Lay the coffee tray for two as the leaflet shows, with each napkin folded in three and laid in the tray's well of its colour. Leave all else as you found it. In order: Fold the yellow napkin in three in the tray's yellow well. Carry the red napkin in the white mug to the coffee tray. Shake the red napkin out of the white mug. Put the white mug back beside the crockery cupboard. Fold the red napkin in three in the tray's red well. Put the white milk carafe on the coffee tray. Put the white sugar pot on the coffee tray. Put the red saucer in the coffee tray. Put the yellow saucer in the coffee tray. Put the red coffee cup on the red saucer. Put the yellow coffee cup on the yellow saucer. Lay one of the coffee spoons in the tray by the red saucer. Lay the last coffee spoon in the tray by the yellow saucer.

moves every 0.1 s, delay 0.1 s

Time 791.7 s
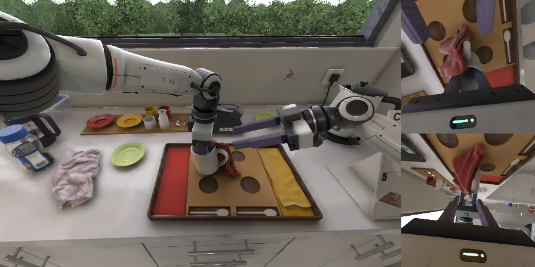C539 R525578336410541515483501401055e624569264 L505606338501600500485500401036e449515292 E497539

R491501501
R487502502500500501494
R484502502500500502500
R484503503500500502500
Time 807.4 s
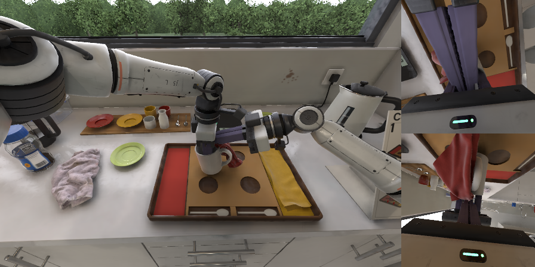C539 R504583339410540516482500402002e613575274 L509607339504600501486501401036e450517292 E497539

hold
hold
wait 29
R483488498 L512506492
R482488498 L513506492
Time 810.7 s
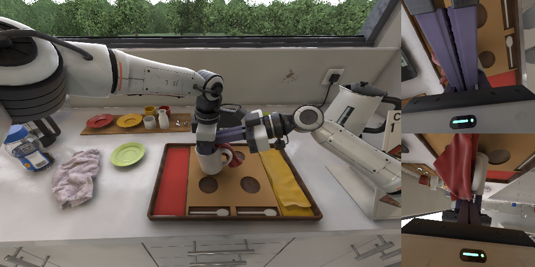C539 R504583339410540517482500402002e613575274 L509607339504600501486501401036e450517292 E497539

R482488498
R481487498 L514506492e518508500
R480487499 L515507491e517510501
R479487499 L516507491e518510500
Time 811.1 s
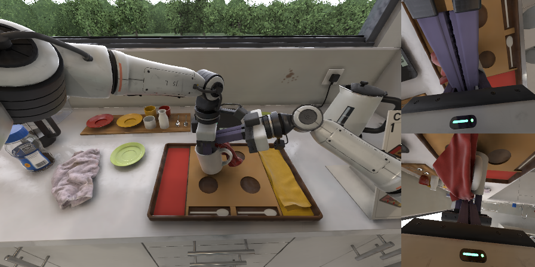C539 R504583340410541517482500402002e613574275 L509607339504600501486501401036e449518293 E497539

Re492503506
hold
hold
hold
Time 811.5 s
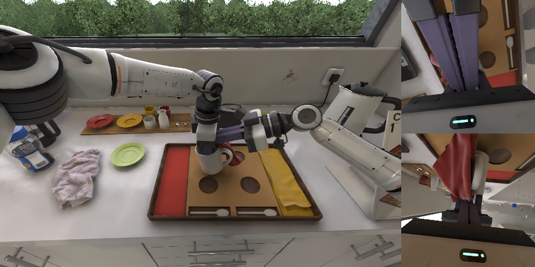C539 R504584340410541517482500402002e613574275 L509607339505600501486501401036e449519293 E497539

hold
R479487497 L516506490
R478488497 L517506490
R477488498 L518505490
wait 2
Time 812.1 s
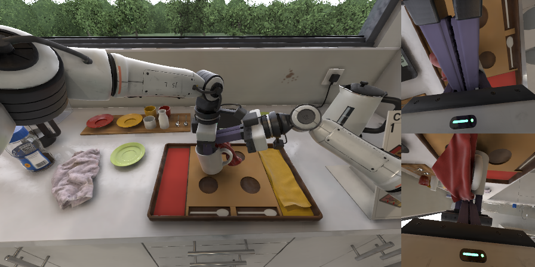C539 R503584340411541517482500402002e613574275 L509607339505600501487501401036e449519293 E497539

R478487497
hold
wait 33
R481488497 L516505490
R484489497 L515505490
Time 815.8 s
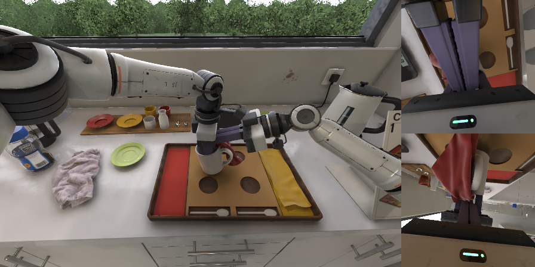C539 R503584340410541517482500402002e613574275 L509607339505600501487501401037e449519293 E497539

R486490497 L514504491
R488491497 L512504492
R489492498 L510504493
R491493498 L508503493
